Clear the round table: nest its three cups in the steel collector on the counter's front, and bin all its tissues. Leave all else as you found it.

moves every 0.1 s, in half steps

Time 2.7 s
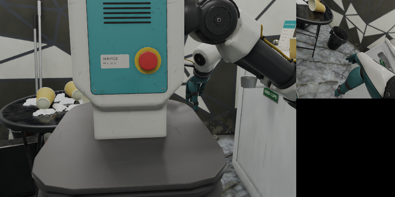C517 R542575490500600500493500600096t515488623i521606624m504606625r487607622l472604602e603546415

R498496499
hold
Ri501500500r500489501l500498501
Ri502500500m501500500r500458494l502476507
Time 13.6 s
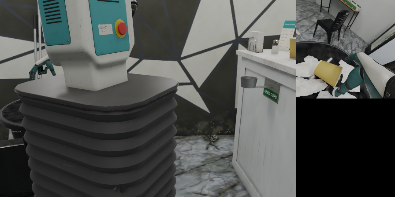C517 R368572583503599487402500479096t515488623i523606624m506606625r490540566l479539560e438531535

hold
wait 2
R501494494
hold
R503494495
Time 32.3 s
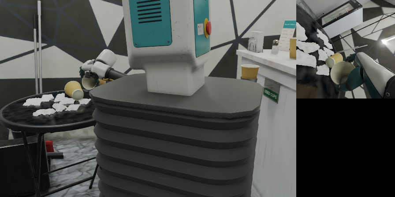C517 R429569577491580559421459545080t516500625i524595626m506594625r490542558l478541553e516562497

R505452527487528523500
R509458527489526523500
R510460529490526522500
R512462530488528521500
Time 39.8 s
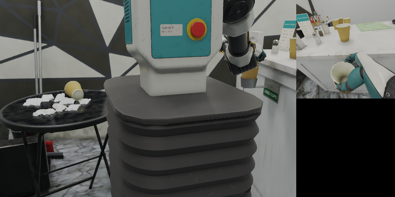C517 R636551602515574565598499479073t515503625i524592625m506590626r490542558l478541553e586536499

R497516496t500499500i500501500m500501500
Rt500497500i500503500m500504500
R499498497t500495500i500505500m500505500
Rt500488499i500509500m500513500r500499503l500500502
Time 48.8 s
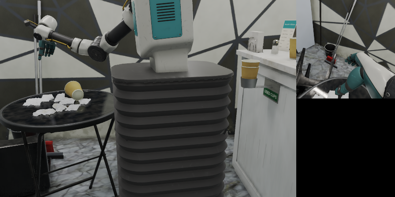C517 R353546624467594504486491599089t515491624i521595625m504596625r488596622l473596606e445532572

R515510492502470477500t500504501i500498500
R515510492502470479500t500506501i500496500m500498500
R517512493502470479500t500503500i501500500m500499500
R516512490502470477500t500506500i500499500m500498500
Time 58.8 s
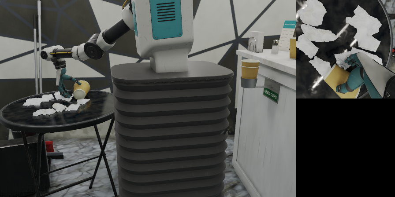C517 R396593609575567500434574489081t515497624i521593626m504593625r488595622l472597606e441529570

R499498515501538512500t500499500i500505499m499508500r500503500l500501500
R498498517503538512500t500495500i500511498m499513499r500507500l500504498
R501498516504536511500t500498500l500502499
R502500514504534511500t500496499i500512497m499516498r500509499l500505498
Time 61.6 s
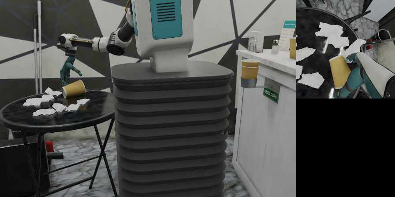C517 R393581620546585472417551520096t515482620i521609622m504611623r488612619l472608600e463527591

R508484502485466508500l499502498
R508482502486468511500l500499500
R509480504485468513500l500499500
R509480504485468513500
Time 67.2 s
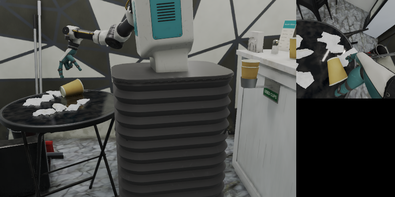C517 R389572629532591475407535509096t515488623i523606624m506607625r490540567l479539560e462520595

R505506509511534492500
R506506505509534491500
R508506502508534493500
R508504502504536495500
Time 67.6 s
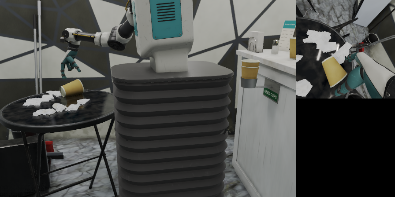C517 R389574631531591473415540535096t515488623i523606624m506607625r490540567l479539560e465522595

R510500503504536497500
R511498505504536497500
R513498504501536498500
R519498502498536499500
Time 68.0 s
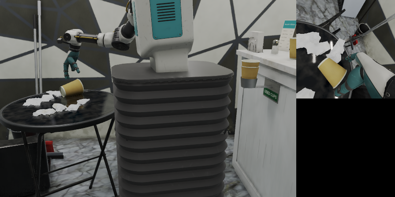C517 R391575632525591467428540557096t515488623i523606624m506607625r490540567l479539560e469522597

R524498501496534498500
R527496500495530497500
R526498497495522497500
R520498496495514497500
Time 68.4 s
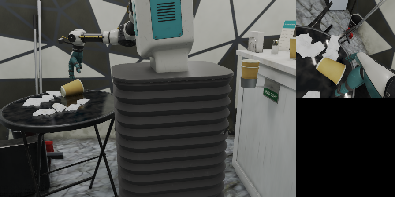C517 R395575632518589459443544570096t515488623i523606624m506607625r490540567l479539560e476518601

R511496496496508498500
hold
hold
hold
hold
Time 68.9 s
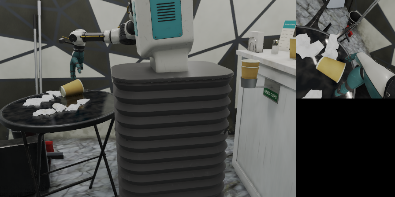C517 R396575632518589457446545571096t515488623i523606624m506607625r490540567l479539560e477517602

R504508497
R504524495
R503542493500498500500
R503552488
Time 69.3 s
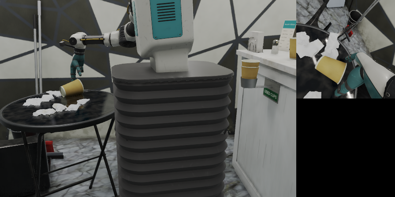C517 R396581632518588457445545570096t515488623i523606624m506607625r490540567l479539560e476521600

R503552484
R505546485t500510501i500492501m500493500
R505530489502500501500t500516501i500484501m500487500
R506516492t500515501m500487501
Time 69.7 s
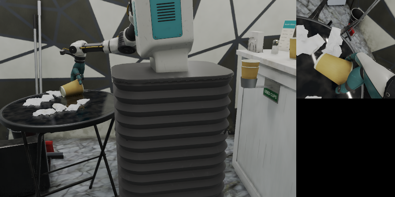C517 R397591629518589457445545570086t515497624i523597625m506600625r490540567l479539560e475527596

R505506494t500502500i500495500m500488500
Rt500505501i500500501m501500500r500500499
Rt500508501i500499501m500501500r500500497l501500497
Rt500511501
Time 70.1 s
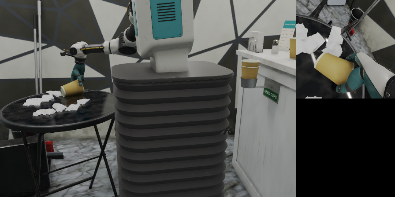C517 R397593629518589457445545570082t515498624i524595626m506596625r490540565l479539559e475528596

Rt500510501i500496500m500498500r500500497
Rt500508501m500497500r500500497l501500497
Rr500500497
R500494496500496500500r500500497
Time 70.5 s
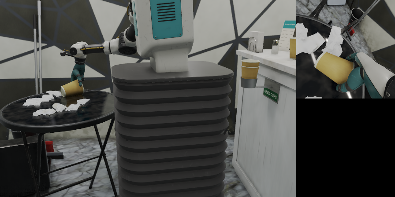C517 R397593629518589457445545570080t515500624i524594625m506596625r490539561l479539555e475528596

R499492493500490500500r500501498l500501499
R497488488500482500500l500501499
R494486484500474500500
R492488480500470500500t501506500r500501499l500501499
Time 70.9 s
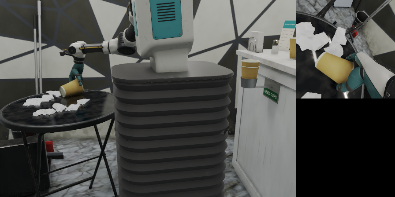C517 R396591627524589460437545563078t515501625i524594625m506596625r490540560l479540554e474528596

R493490481500468500500
R495494482502464501500
R497494483500464500500i500496500m500497500r500501499
R499496484500464500500t500506500i500494500m500496500
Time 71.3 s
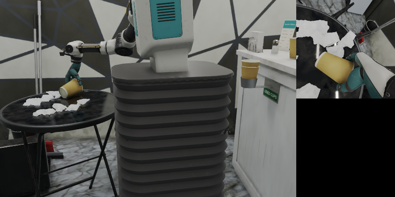C517 R395591624533589467423545545077t515502624i524594625m506595625r490541559l479541553e471529594

R499494484499466502500
R501496485499466502500
R503496488500464500500
R505498489500464500500
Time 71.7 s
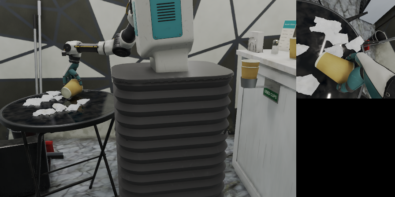C517 R395591622540589477414545523076t515502624i524592625m506594625r490542558l479541553e469530592

R507500490500466500500
R508500493500468500500
R510500494500470500500
R509498495500476500500
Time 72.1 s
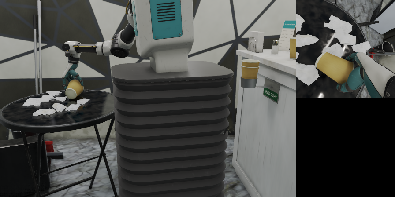C517 R396592621545589487411545501075t515502624i524592625m506594625r490542558l479541553e467530591

R509498495500484500500
R506496496500492500500
hold
Rt501509501i499495501m500496500
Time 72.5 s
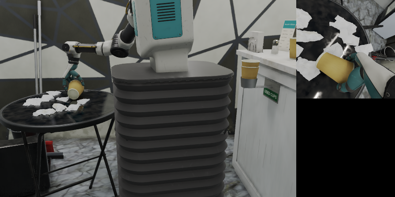C517 R397592620546589490411545494075t515502624i524592625m506593625r490542558l479541553e467530591

hold
hold
hold
hold
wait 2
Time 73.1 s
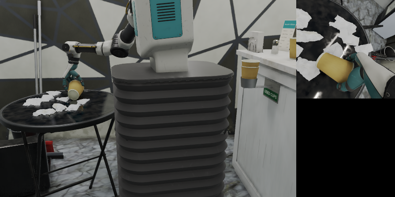C517 R397592621546588490411545495073t516504625i523591626m506593625r490542558l479541553e467530591

R503496495502498501500
R505496489
R509496482500496500500
R510496478t499507500i500495500
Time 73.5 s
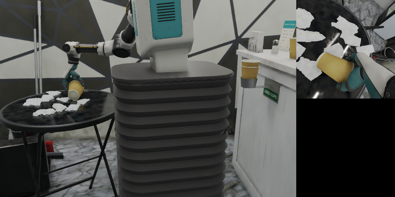C517 R397592618546589492411545493073t516504625i523591626m506592625r490542558l479541553e469531592

R510498478500496500500
R510500480
R507500486
Rt501505500i500497500m500498500
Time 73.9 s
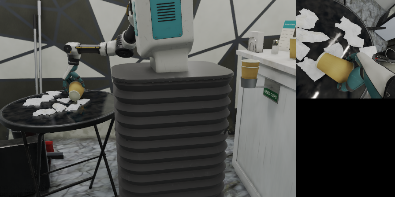C517 R399593615546589493411545492072t514504625i524590625m506592625r490542558l479541553e472531593

R504498497t500502500i500499500m500499500
Rt500499500i500501500m500501500
Rt500497500i500503500m500504500
Rt500495500i500505500m500506500
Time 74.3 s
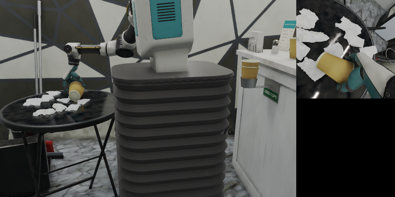C517 R399593615546589493411545492077t514501624i524593625m506595625r490542558l479541553e472531593

Rt501485499i500511500m500513500r500499503l500500502
Rr500499505
Rr500500504l501497503
Ri500503499r500501503l501498503
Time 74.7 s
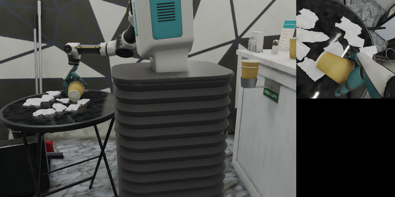C517 R399593615546589493411545492096t515488623i524603625m506606625r490541563l479539556e472531593

Rr500500502l500499504
hold
Rr500499502
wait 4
R501492498
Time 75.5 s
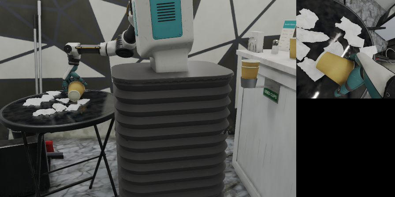C517 R399593615546589493411545492096t516487623i524604625m506606625r490540566l479539559e472531593

R496480498
R492462498
R489438499
R488422501
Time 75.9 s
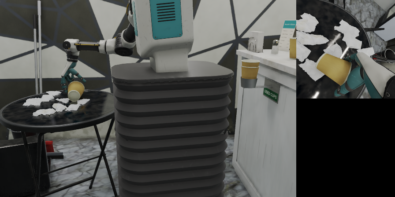C517 R397586615546589492411545492096t516487623i524604625m506606625r490540566l479539559e471528594

R490428502
R496450500
R498472499
hold
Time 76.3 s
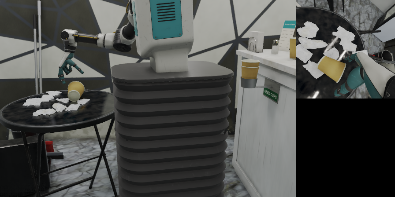C517 R395575616546589493411545492096t515487623i524604625m506606625r490540566l479539559e470524596

R504496497
hold
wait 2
Rt500499500i500504499
Rt500492497i499511495m500506497r499500506l501499503
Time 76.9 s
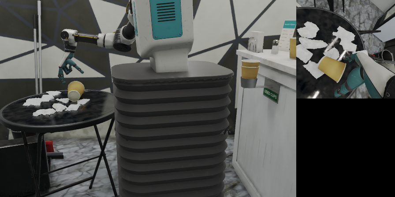C517 R395575615546589493411545492096t515486623i524607624m506607625r490540566l479539559e470524596

Rt499485491i498518489m499510493r498513533l501500519
Rt500480486i498522484m498519487r496552548l496527543
Rt500485488i498513490m498518487r497580533l489568534
Rt500491492i499507493r500569507l491579506
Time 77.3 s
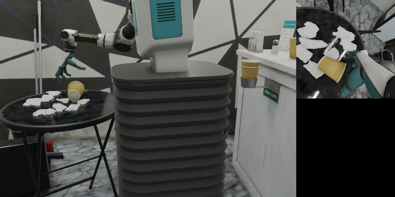C517 R395575616546589493411545492096t515466609i521628610m504627611r487603616l471585606e470524596

Rt497497496m499506495r501536492l492557482
Rr501515493l501521486
Rt501502501i500497502m500497502r500505499l502503497
R499496493499496502500t502509508i500488510m500488510r500492508l504490509
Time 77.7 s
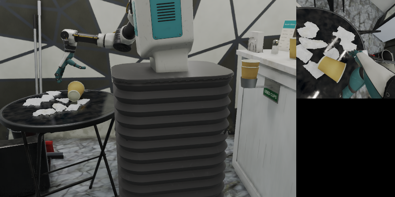C517 R395575615546589493411545491096t514465607i521627609m504628610r488626608l470620590e470524596

R494498484501490503500t502511510m500488510l502490509
R490504471503482499500t500510508i500488509m500488509r500488509l501490508
R487510458506472496500t500508505i500486509m500487508r500487507l500490508
R487514449507466495500t500506503i500486507m500487506r500487505l500490507
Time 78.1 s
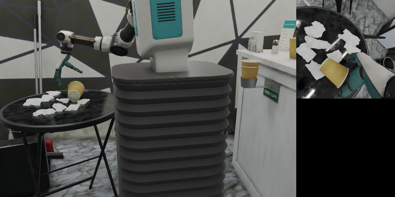C517 R392577609547588502414546479096t515478618i521610622m504611623r488609620l472606601e467528592

R491514445505464494500t500505502i500486505m500487504r500487503l501491506
R496514445503464493500t500506503i500489502m500488501r500489501l501493504
R498516448504466491500t500508504i500490501m500487500r500488500l501492504
R502512459504474491500t500509504i500489500m500488500r500490500l500492503
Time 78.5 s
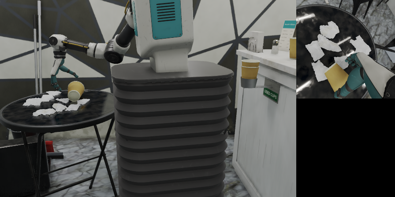C517 R391581599550585517425552459094t515486622i521595625m504595625r488594622l473595607e461536583

R505508471503482493500t500510503i500495500m500494500r500496500l500497502
R505502485502490496500t500510502i500496500m500496500r500497500l500498501
R503500493t500510501
Rt500503501m500499500
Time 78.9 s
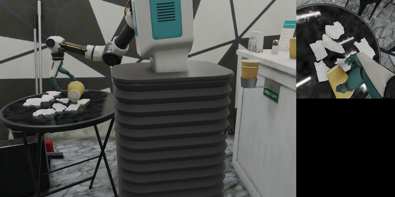C517 R392582596551583522429555456075t515499625i521589625m504589625r488589622l473592608e459539579

Rt500501500
Rt500503499
Rt500502499
R503498499t500503500r500501500
R503506499t500502500i500499500m500499500
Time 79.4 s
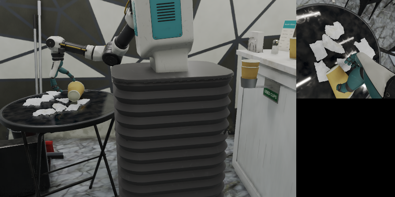C517 R391582596551583521429555456073t515501624i521589625m504589625r488589622l473592608e459539579

R503516499501502498500t500507501i500497500m500498500
R502526496t500501500i500499500m500500501
R501528498501500498500t500501500i500501500m500501500
R503522499501500498500i500502500m500501500
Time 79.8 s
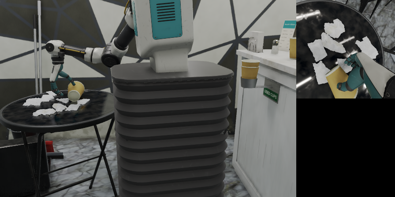C517 R392588596552583521429556456069t515504625i521588625m504589626r488590622l473592608e458540576

R503514499
R502508496
R504506497
R503504499t500505500
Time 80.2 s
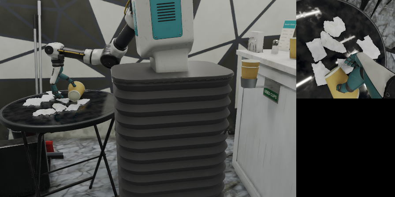C517 R391590596553582522430556457074t515500624i521589625m504589625r488590622l473592608e457541575

Rt500506500
Rt500507500
Rt500507501
Rt500507501
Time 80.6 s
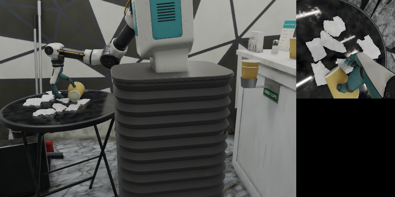C517 R391591596553582522430557457072t515502624i521589625m504589625r488590622l473592608e457541575

Rt500507501
R501502498501500498500t500505501i500503500m500503500r500502500l500502499
R501506498504502491500
R500510496506502487500t499501501i500504500m500504500r500504500l500504499
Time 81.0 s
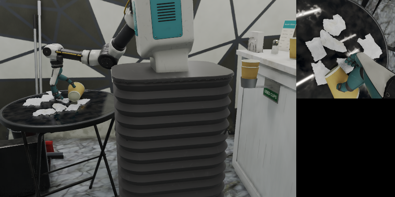C517 R391592597557579523432561459074t515502625i521591625m504592625r488592622l473591609e455541573

R500512496506500487500
R502510496505500489500t500501500i500503500m500503500r500503500l499504498
R504506497504500491500
R504504497503500495500l500501500
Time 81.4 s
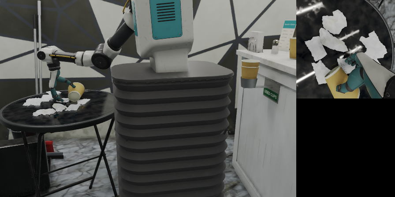C517 R391593596563574526437567461080t515499624i521594626m504594625r488595622l472596606e449540567

Rl501499501
Rl500499501
Rm500502500l500501500
hold
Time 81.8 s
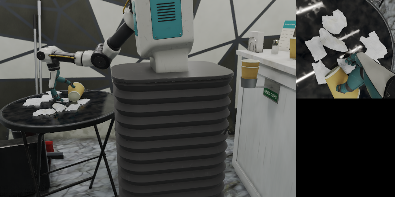C517 R391593596563573526437567461080t515499624i521594626m504594625r488595622l472596607e448540566

R504502502501506498500t500504500m500501500r499500500l500501500
R504502506500518496500l500499500
R502502510501526494500i500500499m500500501r500499500l500498501
R501504512501530494500r500499500
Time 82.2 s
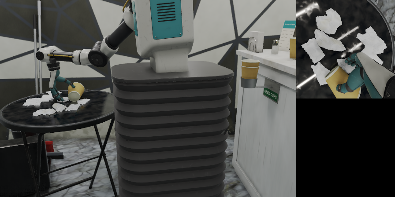C517 R391593597568571517434569470077t515500624i521593625m504592625r488593622l473593608e445538566

R501502512500530496500t501503501
R503502512502532496500m499503500
R505502513502532496500t501504501
R506502512501532498500
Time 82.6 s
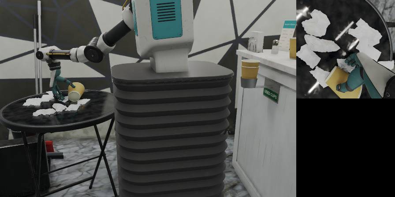C517 R390593600572570501431571486075t516500625i521592625m504590625r488592622l472594607e441533566

R504502511500532500500m500505499
R506502512500532500500r500502500
R506500512500532500500t499503500i499503501m500506500r500503500
R506500512502532501500m499507500
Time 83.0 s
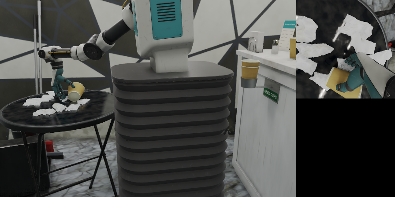C517 R390593602569570485429571502076t516501625i521592626m504592625r488593622l472594607e440530568

R506502512501532503500t499502500i499504500m499507500r499504499l500501500
R507502512501532503500t499501500m499507500r499504499
R509502513503532504500t499500500i500507499m499509500r499505499l500502499
R508502511505532504500t499499500r500505500
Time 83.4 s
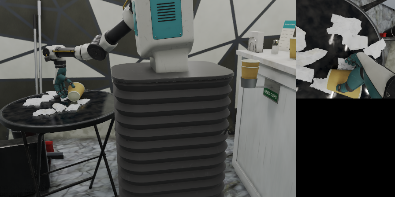C517 R390593604562573471429568520080t515499624i521594626m504594625r487596621l472594607e444531572

R507502508503524504500i500506499
R507504503499514502500i500506499m500507501
hold
Rr499502500
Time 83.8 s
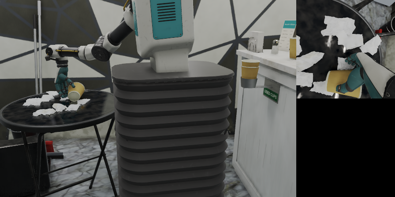C517 R390593605558575467430566526083t515498624i521596626m504596626r488598621l473594607e448532575

hold
R507504499501504498500t499499501i500506499m499509500r499503500l500504498
R508504506504514502500t499498501i500507499r500504500
R508504511505524507500t499496500i500509498m499512499r500506500l499506497
R508504511505528507500t500497500i500509498m500512499
